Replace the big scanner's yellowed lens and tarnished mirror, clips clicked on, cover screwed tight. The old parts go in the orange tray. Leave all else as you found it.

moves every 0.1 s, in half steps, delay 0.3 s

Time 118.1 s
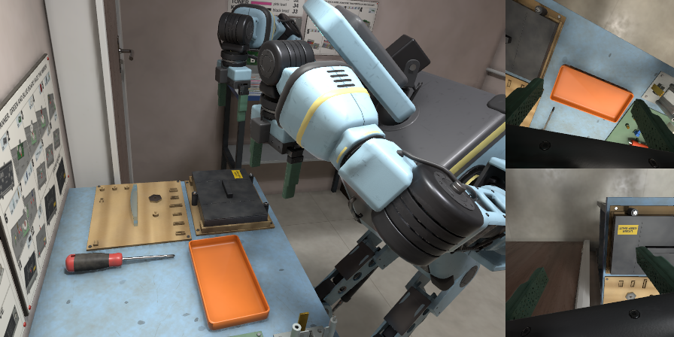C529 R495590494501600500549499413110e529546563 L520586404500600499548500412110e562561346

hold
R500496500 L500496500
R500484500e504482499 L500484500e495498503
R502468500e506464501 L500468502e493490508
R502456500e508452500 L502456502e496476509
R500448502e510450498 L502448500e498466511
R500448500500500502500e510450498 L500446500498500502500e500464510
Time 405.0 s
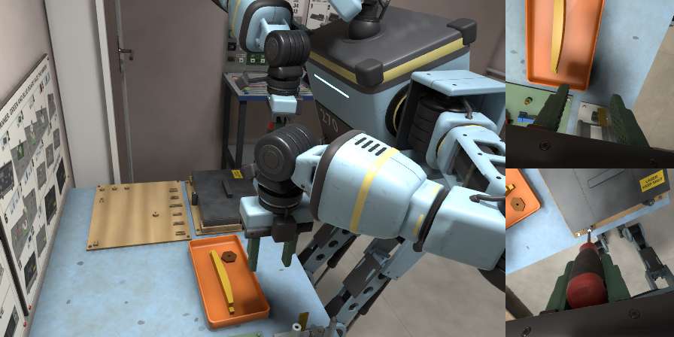C529 R524590441501600500481500598029e491515509 L520611373500600500596500527050e585558331

R498500502500382502500
R496502501500380500500
R496500499500378500500e489532496
R496500499500380500500
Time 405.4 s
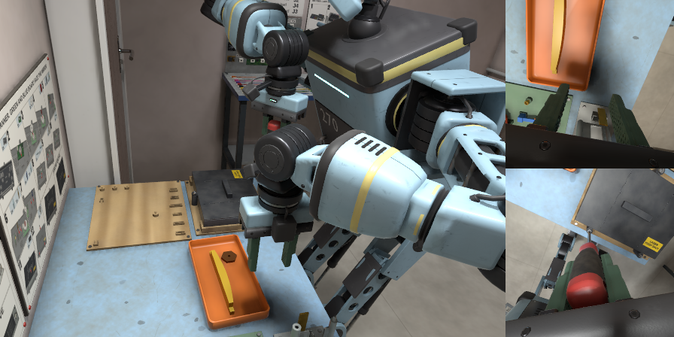C529 R523590442501600501412500547029e486523509 L520611373500600500596500527050e585557331

R498500498500380502500
R498500498500380502500e494522493
R499500496500378500500
R499500496500380500500
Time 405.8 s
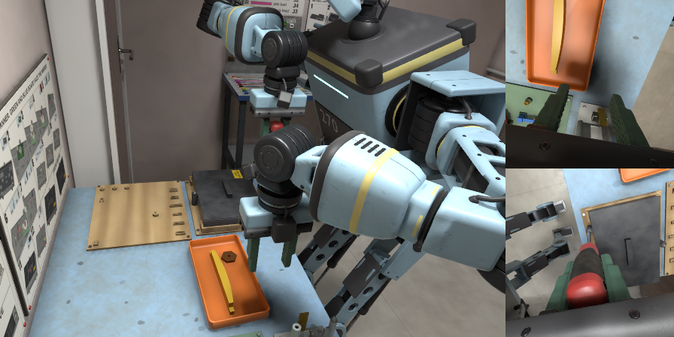C529 R522590441500600502408501461029e483530508 L520611373500600500596500527050e585558331

R500500498500380500500
R500502498500380500500e497518496
R502500498500380500500
R504500497500378502500
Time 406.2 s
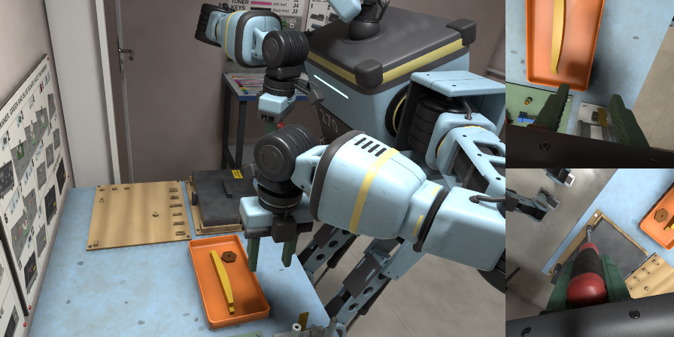C529 R522590441499600501473501404029e482536507 L520611373500600500596500527050e585558331

R504502497500380502500
R502502498500380500500
R502510500502380500500
R502516500500386502500e497524496
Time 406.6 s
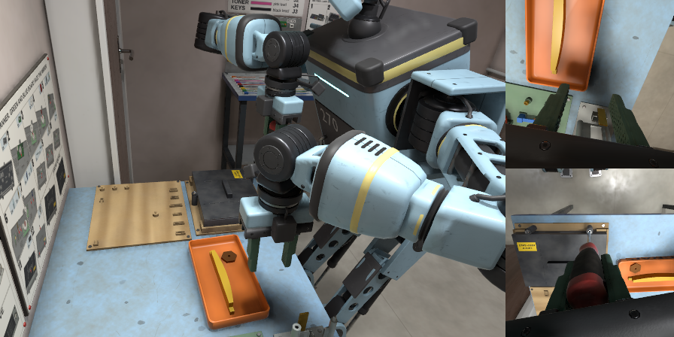C529 R522590440498600500559501419029e482541506 L520611373500600500596500527050e585557331

R504512499500428502500e498512498
R500506502500474500500e500502500
hold
R500506500502500500500
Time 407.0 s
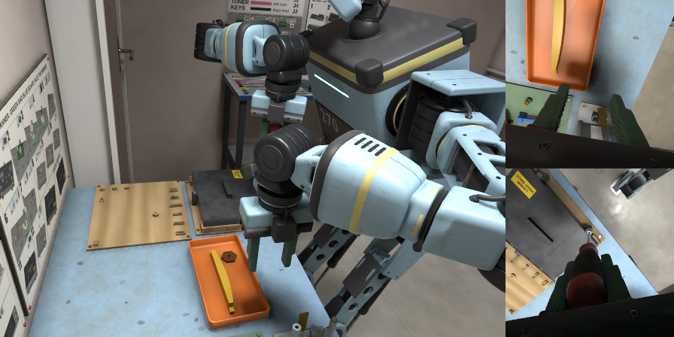C529 R523591440499600499599501488029e481546505 L520611373500600500596500527050e585558331

R500506500
R500506500502510500500
R498506502500552500500
R496506503500596500500
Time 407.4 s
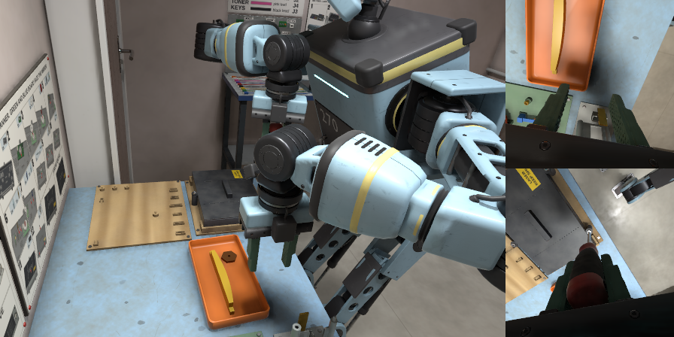C529 R523591440499600499600501494029e481546505 L520611373500600500596500527050e585558331

R496506503500616498500
R496506501502622498500
R496506503502622500500
R498506502500624500500e503478504
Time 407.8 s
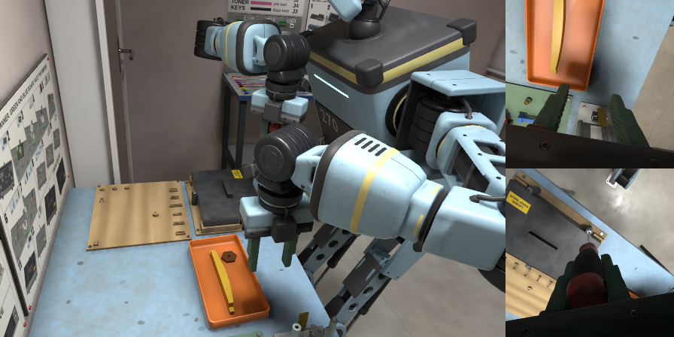C529 R523591440498600499586501450029e481545505 L520611373500600500596500527050e585558331

R499506504500624500500
R499506504500624500500
R499506504500624498500
R501506504500624498500e502476510
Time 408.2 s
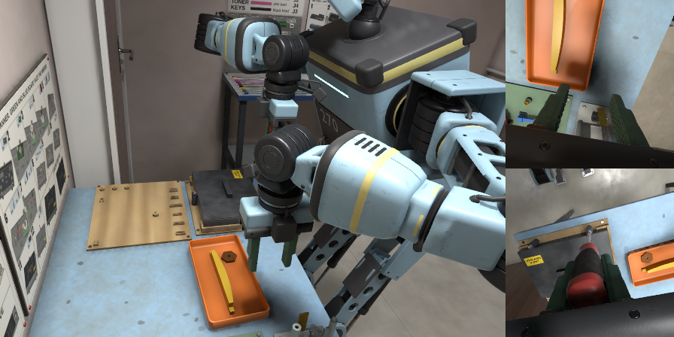C529 R522592440498600501515501401029e481541506 L520611373500600500596500527050e585558331

R501506504500622500500
R502506502500622500500
R502506502500624500500
R502506502500624500500
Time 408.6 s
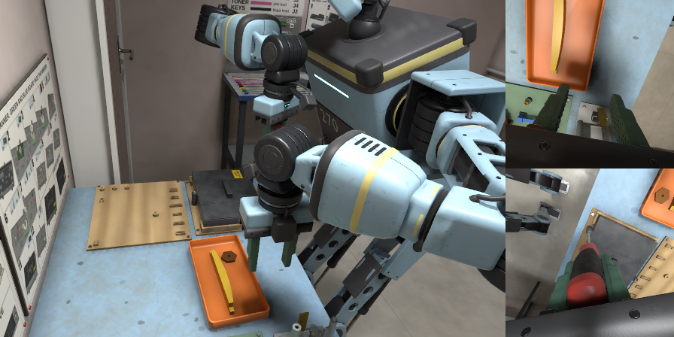C529 R522592441500600501432501426029e482537507 L520611373500600500596500527050e585558331

R504506501500622500500e509468504
R504506499500622500500
R504504499500624498500
R504504497500624498500
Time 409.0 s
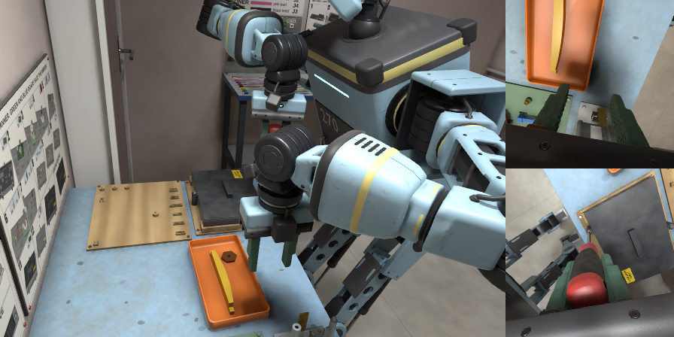C529 R523592442500600501400500507029e483532508 L520611373500600500596500527050e585558331

R504504497500624498500
R503504495500624500500e518460500
R503504495500624498500
R501502496500616498500
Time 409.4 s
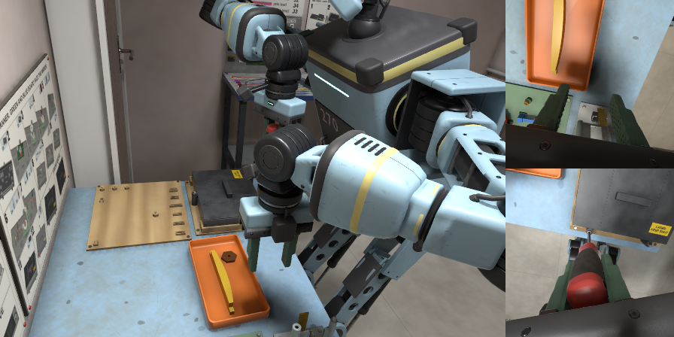C529 R523592442501600500442500582029e485525509 L520611373500600500596500527050e585557331

R502494498500574498500
R500486500500520500500
R500486500500456500500
R498492502500406500500
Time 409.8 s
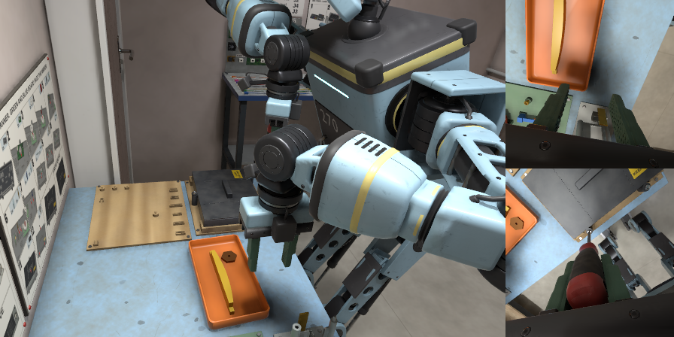C529 R524592441501600500522500597029e489517508 L520611373500600500596500527050e585558331

R497500505500384500500
R496500503500380502500e484532499
R498500502500378502500
R498500502500378502500
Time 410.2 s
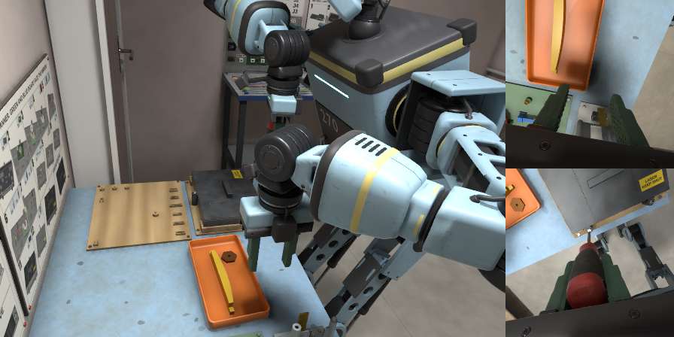C529 R524590441501600500481500598029e488519509 L520611373500600500596500527050e585558331

R496502503500380500500
R494500501500380500500e489530498
R496500499500382500500
R498500498500378500500
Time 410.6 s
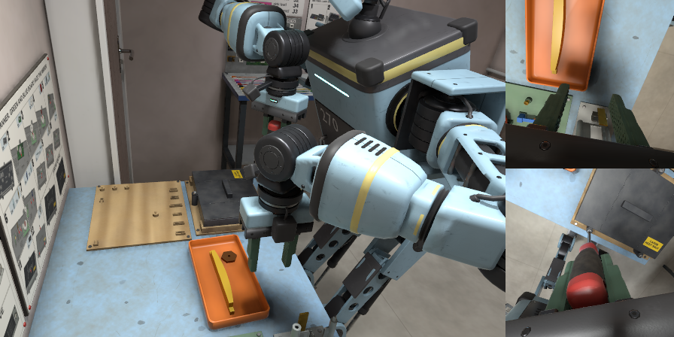C529 R523590442501600501411500546029e485527508 L520611373500600500596500527050e585557331

R498500498500380502500
R498502498500378502500e496522493
R499500496500378500500
R499500496500380500500
